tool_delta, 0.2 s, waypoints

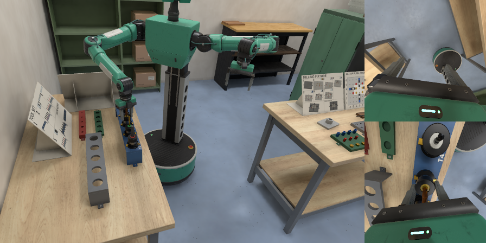R -259 807 1209, 1 100 0, 75 0 66, 49. L 343 536 1176, 0 100 0, -93 0 36, 110. Base. Camera 960, 5 56 83, 100 -9 0

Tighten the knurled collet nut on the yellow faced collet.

R501500500500501555490 L500500500500500500500 B500500500
